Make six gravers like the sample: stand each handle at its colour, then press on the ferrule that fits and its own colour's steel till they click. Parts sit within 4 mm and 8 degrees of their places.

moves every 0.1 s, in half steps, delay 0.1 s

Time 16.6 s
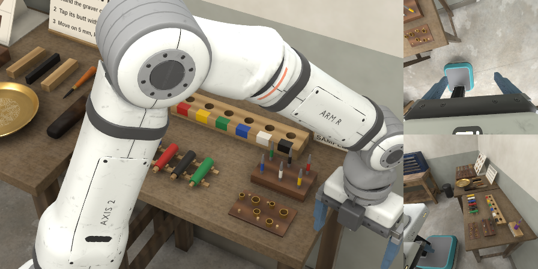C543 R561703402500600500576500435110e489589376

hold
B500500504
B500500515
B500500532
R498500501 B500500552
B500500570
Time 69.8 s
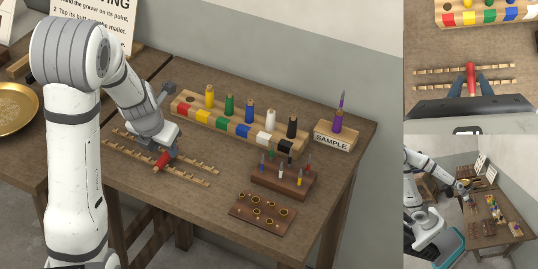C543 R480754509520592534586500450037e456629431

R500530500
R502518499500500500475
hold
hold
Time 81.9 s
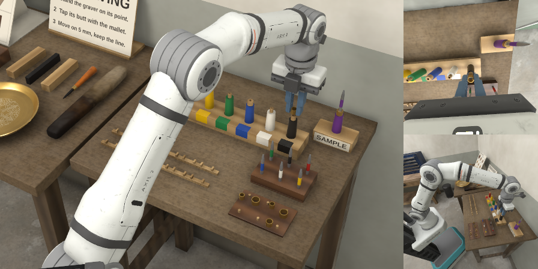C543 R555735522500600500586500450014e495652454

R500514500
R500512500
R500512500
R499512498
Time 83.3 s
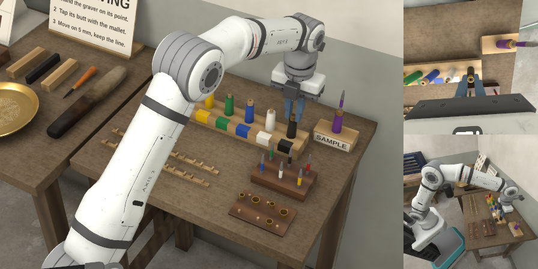C543 R555740522500600500586500450014e496653455

hold
R500500500500500500515
R500500500500500500513
hold
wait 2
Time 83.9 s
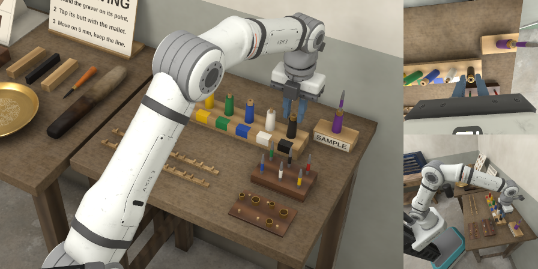C543 R555740522500600500586500450027e496653455

hold
R499496496
R493484488
R486470476500504500503
R470456455500514500500
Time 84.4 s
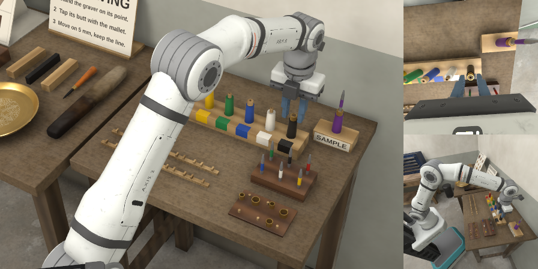C543 R553737520500600500586500449027e494650453

R455454433500526500497
R439464413500538500500
R428482402498550501492
R421500394498560501500
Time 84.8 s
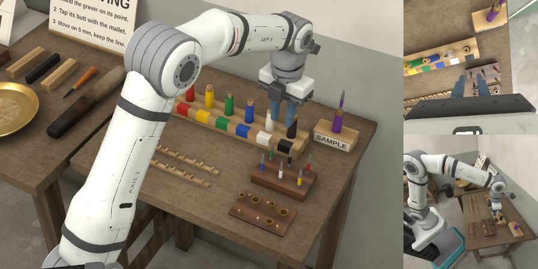C543 R542731504500600500571500429022e483638439

R420518395498562501500
R425544401500560500500
R436566415498552501500
R453580437498538501500
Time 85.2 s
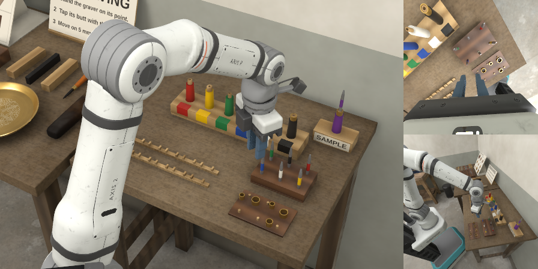C543 R527738484501600500536500407022e473630426

R472582461498524501503
R486570483500512500500
R495548494500504500496
R499522498
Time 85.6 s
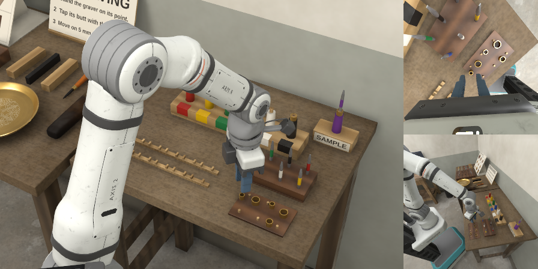C543 R523752479500600500526500403025e475631429

hold
hold
R500500500
hold
R500500500
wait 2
R500510500
R499522498
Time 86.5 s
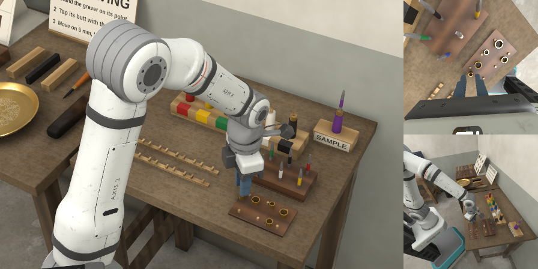C543 R523753479500600500526500403021e475631429

R499530498
R500530500
R500522500
R500512500500500500479
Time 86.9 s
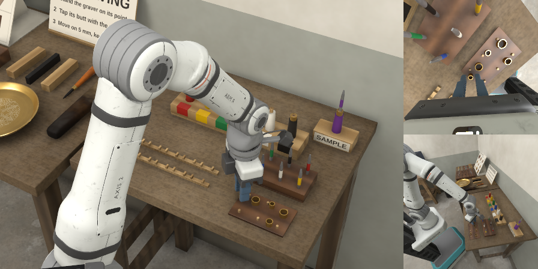C543 R523758479500600500526500403021e478633431

R500504500
hold
R500500500
hold
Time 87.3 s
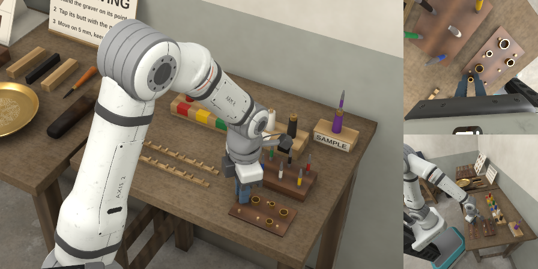C543 R523760479500600500526500403012e479633432

hold
R500496500
R500482500
R501462502
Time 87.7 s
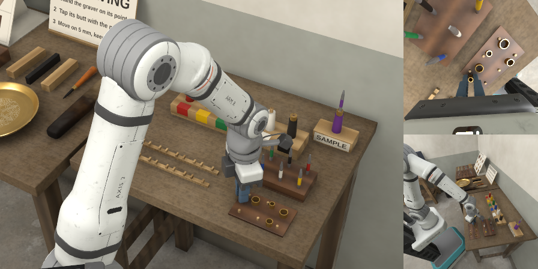C543 R523759479500600500526500403011e478633432

R504434512500496500500
R510414525500488500500
R519408554500474500500
R530416581500460500500
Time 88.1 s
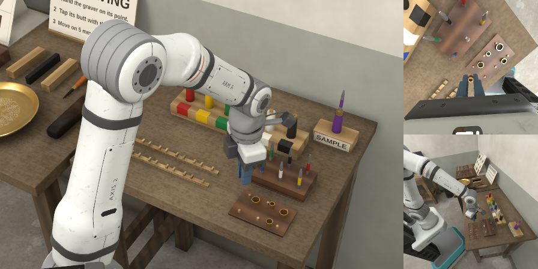C543 R525743484501600500534500406011e473631428

R539440607498448501500
R544462621500442500500
R546478627501440502500
R547486624501442502500
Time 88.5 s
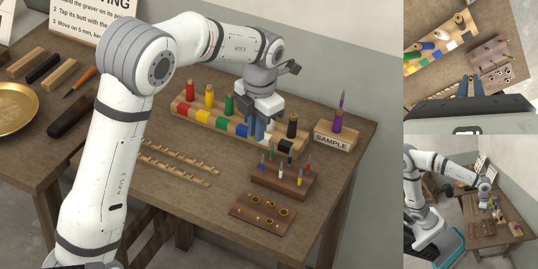C543 R532734504500600499563499422011e478634436

R542496612502450499500
R539504594502460499500
R529510569502474499500
R520512545500486500500
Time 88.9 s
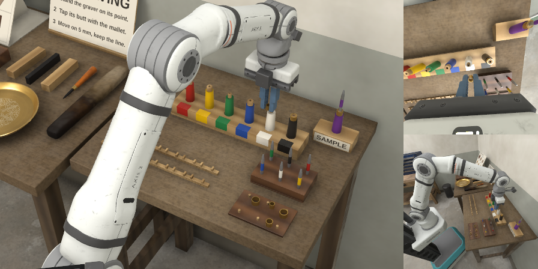C543 R541733526500600499585500448011e488648454

R510508523
hold
hold
hold
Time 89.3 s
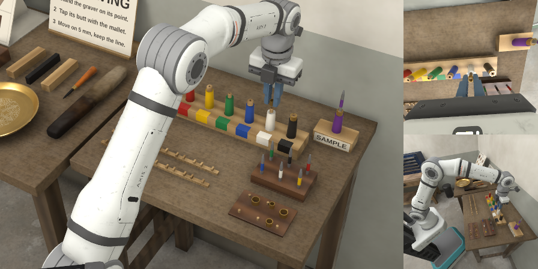C543 R542734529500600499586500450011e490650457

R502502499
R502504499
R502508499
R500510500
R500510500
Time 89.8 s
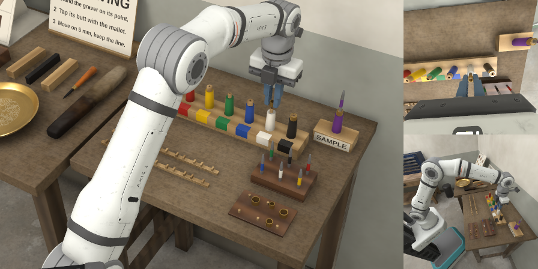C543 R543735529500600499586500450011e490651457

R499510498
R499512498
R500512500
R500512500
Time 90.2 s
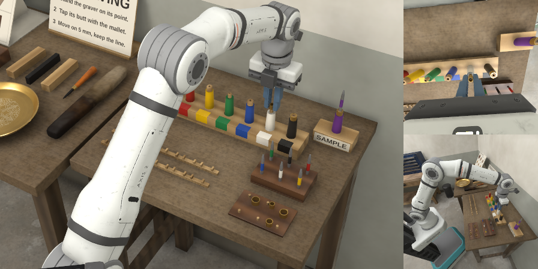C543 R543738529500600499586500450011e490651457

R500512500
R500512500
R500512500
R500510500
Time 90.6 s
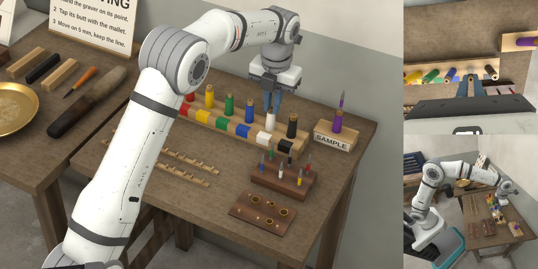C543 R543740529500600500586500450011e490652458

hold
R500506500
R500502500
R500500500
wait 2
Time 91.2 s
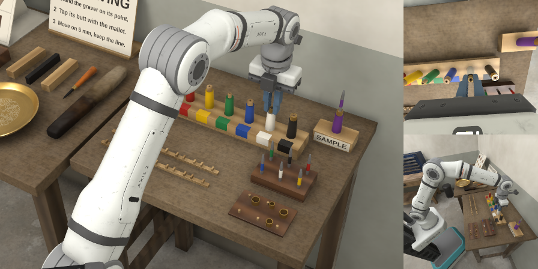C543 R543740529500600499586500450011e490652458

R500500500500500500514
R500500500500500500513
hold
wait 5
R499496496
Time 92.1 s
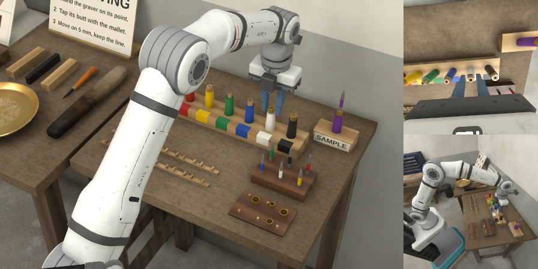C543 R543740529500600499586500450024e490652458

R496484488500498500500
R489470476500494500500
R483458455500486500500
R478456433500474500500
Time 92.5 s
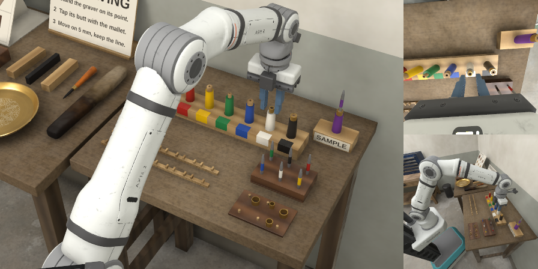C543 R541736526500600499588500452024e489649455

R475462410500458500500
R475476397500446500500
R477492393500440500500
R480506396500436500500
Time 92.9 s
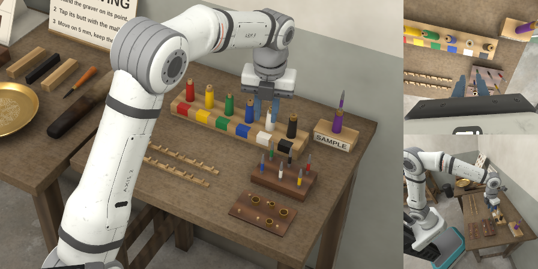C543 R536730505501600500599499486024e480636438

R481514398498436501500
R482524400498436501505
R483544404500438500500
R484564416500446500500
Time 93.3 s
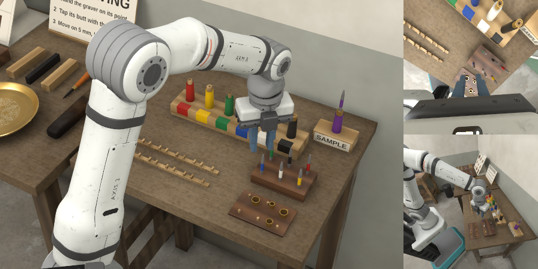C543 R533734487500600500597500526024e475631429

R489578437498460501500
R493580462498476501497
R496566482499488498500
R498544494
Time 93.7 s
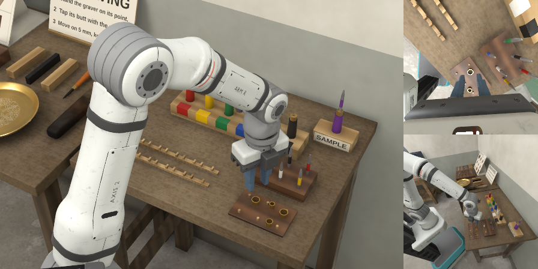C543 R530750475500600500587500549026e478632427

R499520498
hold
hold
R500500500
hold
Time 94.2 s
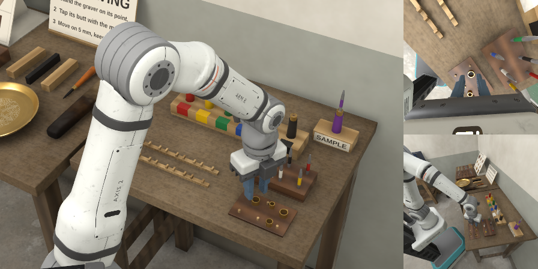C543 R530753475500600500587500550026e479632428

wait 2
R501510502
R501522502
R500532500
R498530501
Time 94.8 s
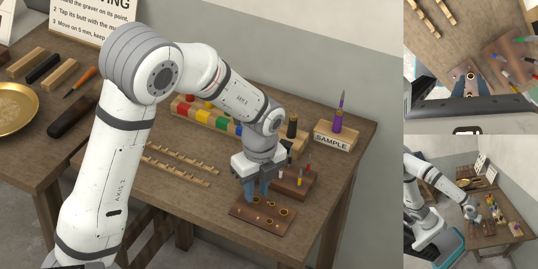C543 R531757475500600500587500550026e481633430

R500522500
R500512500500500500482
hold
hold
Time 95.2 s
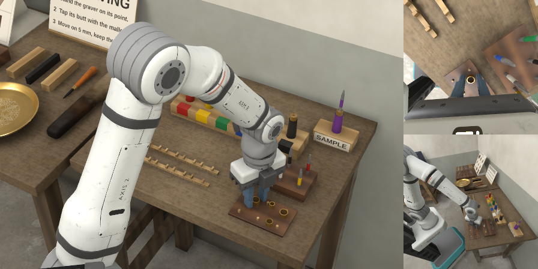C543 R530760475500600500587500550026e482634432

hold
R500500500
hold
R500498500
R500482500
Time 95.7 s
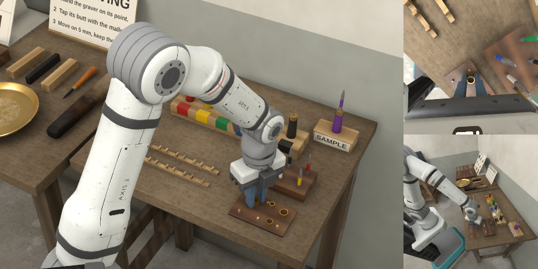C543 R530760475500600500587500550017e482634431

R500462503
R499434511500506500500
R497414522500514500500
R496406549500528500500
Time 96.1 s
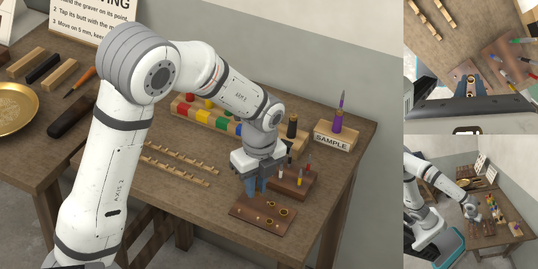C543 R530751477500600500588500547017e479632429

R492412577500544503500
R491432601500558503500
R491454611500564500500
R489470615500566500500
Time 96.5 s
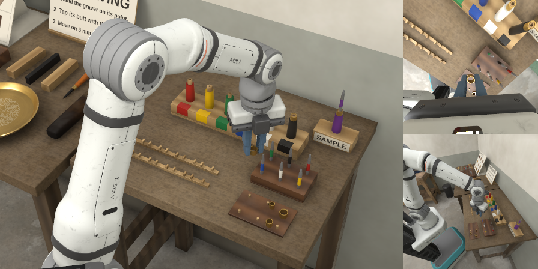C543 R529734496500600500599500511017e475632432

R490478617500566500500
R493484620501566502500
R498492621503562500500
R507506612502550499500
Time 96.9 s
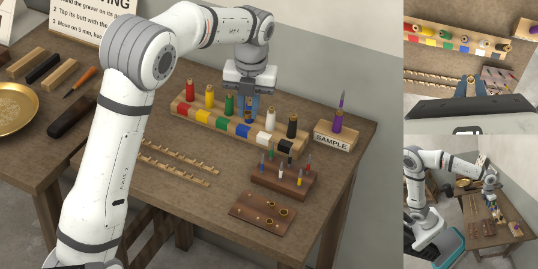C543 R527730520500600500594500466017e479640447

R514518596500536500500
R516524569500520500500
R516522543503510500500
R509512521
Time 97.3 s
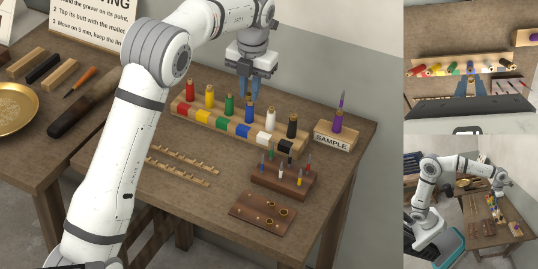C543 R530734535500600499586500450017e484649458

R505504506
hold
hold
hold
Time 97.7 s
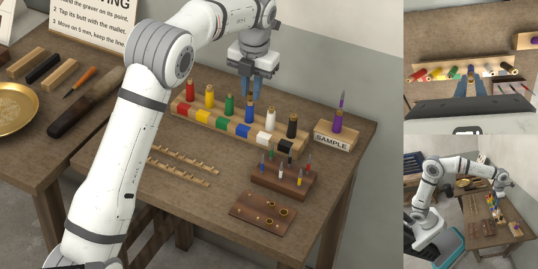C543 R530735536500600500586500449017e484650459

R500500500
R500504500
R500508500
R500510500
R500510500
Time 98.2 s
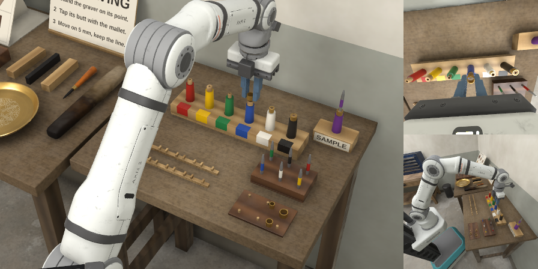C543 R530736536500600500586500449017e484650459

R500510500
R500512500
R500512500
R500512500
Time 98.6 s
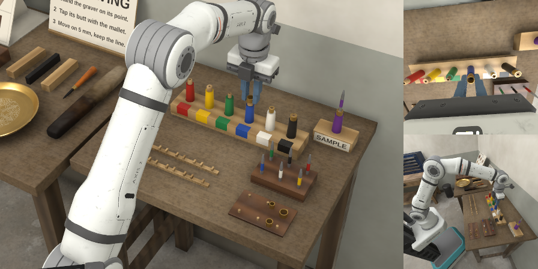C543 R530738536500600500586500449017e485650460

R500512500
R500512500
R500512500
hold
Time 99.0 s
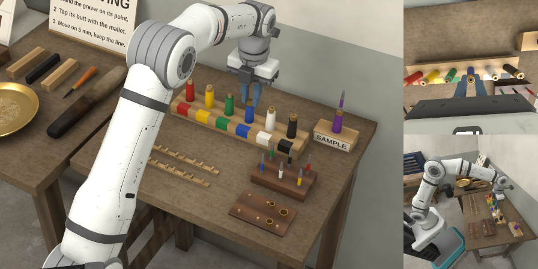C543 R530740536500600500586500449017e485651460

R500508500
R500504500
R500500500
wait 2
R500500500500500500515
R500500500500500500512
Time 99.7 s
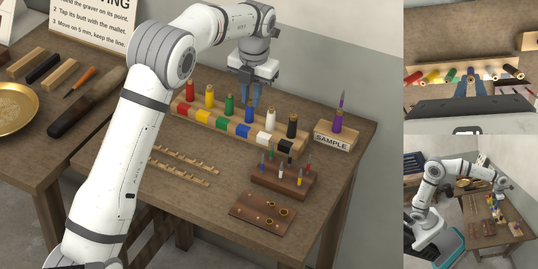C543 R531740536500600500586500449017e485651460

hold
hold
hold
hold
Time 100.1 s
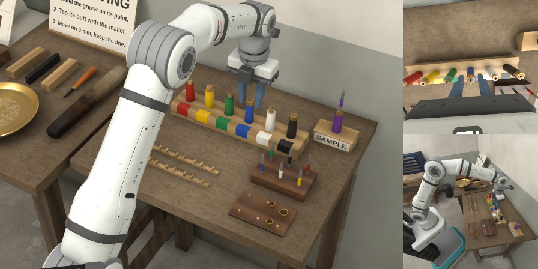C543 R531740536500600500586500449032e485651460

R499494496
R494482489
R490466475500504500500
R487452454500510500500
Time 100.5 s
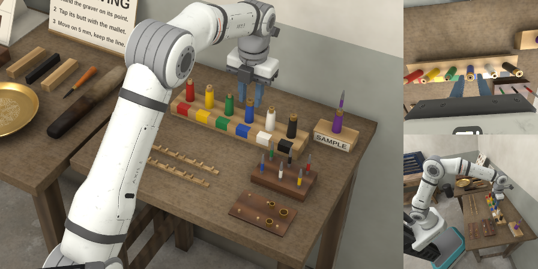C543 R529737534500600500586500449029e484648458

R490452432500520500500
R497468408500532500500
R504492392498544501503
R513512380498554501500
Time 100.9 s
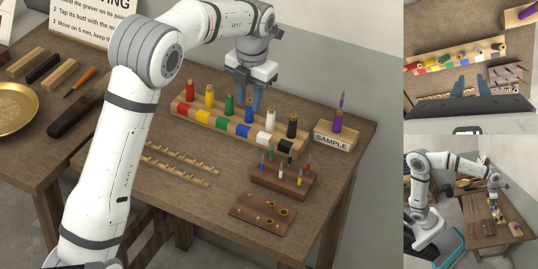C543 R529731517500600501574500432029e479639445

R516522375498560501497
R518526374499562498500
R518526374499562498493
R518526374498562501500
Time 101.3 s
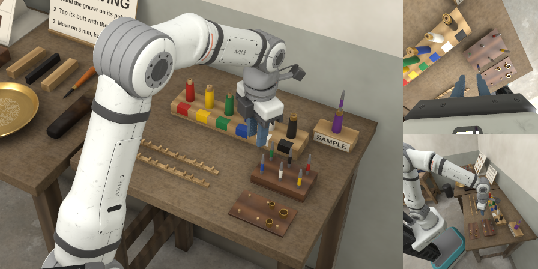C543 R532735495500600500544500410025e477634434

R518526374498560501500
R517530380498558501500
R513538393499552498500
R513552419499540498500
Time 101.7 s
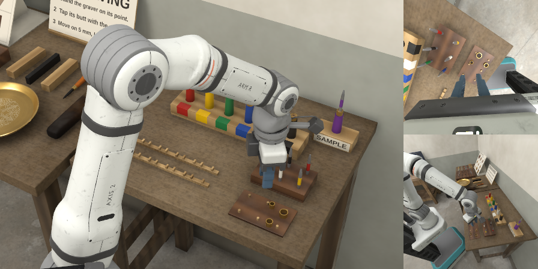C543 R535742467500600501499501400025e475629421

R509560447497526500503
R505554473
R501540489500504500500
R499518498500502500496
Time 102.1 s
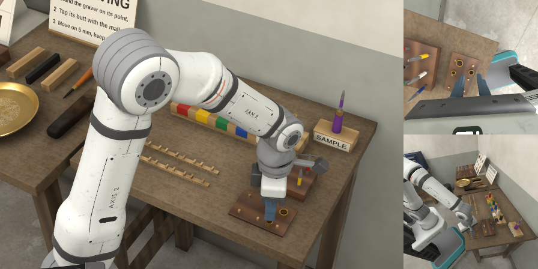C543 R537752460500600500487500401028e478630421

R500506500
hold
hold
hold
hold
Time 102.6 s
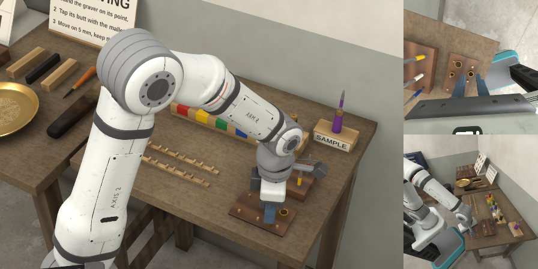C543 R536753460500600500486500401024e480631422

R502510499
R502522499
R500530497
R502528499
R500520500
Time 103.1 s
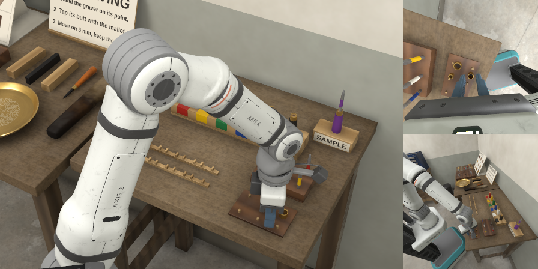C543 R537758460499600500486500401024e483633424

R500512500502498499483
hold
R499502498500500500500
hold
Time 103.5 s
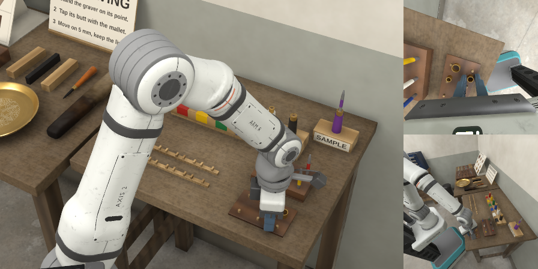C543 R537760460500600500487500401015e484633424

R501498502
R500484500
R500464503
R493440513500496500500
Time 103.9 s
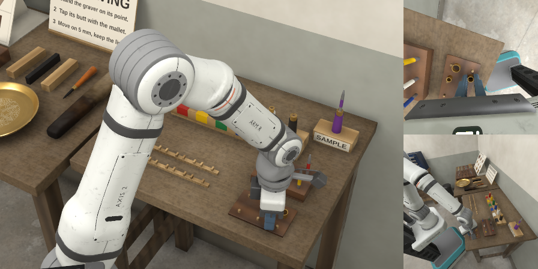C543 R537759460500600500487500401014e483633424

R486426531500488500500
R473430562500478500500
R461446589500468500500
R453464611500462500500
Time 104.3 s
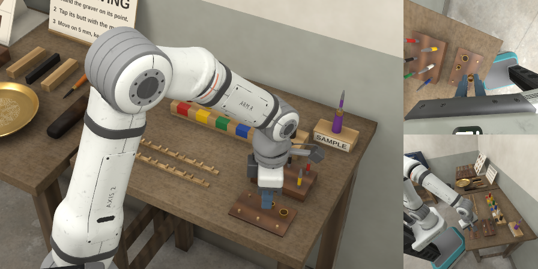C543 R534746466500600500494500400014e475630421

R449474619500458500500
R447478620501458502500
R447478623501458502500
R447478623501458502500
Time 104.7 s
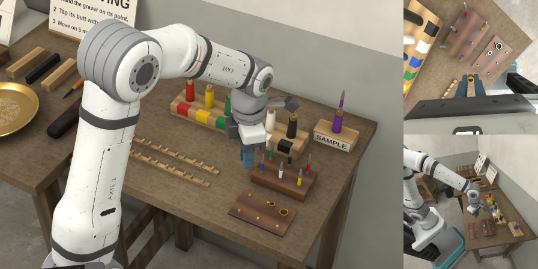C543 R522739492500600499526499403014e472631432

R447480623501458502500
R448480622501458502500
R448478622501458502500
R446478622503458500500
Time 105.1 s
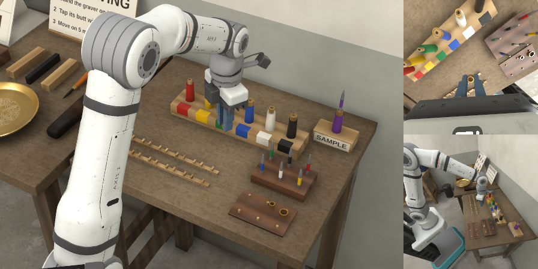C543 R512734517500600499553499415014e472636445

R446478622503458500500
R447478620500458500500
R450482618500458500500
R455496604501464502500
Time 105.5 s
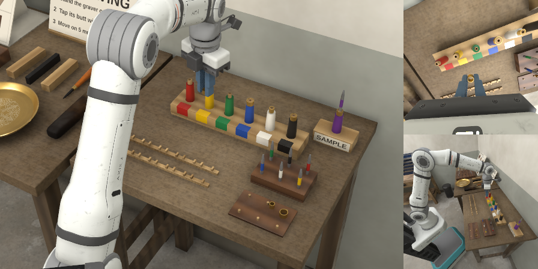C543 R502730538500600499573499431014e470642456

R463510585503470500500
R476526554503482500500
R488532527500490500500
R498522507
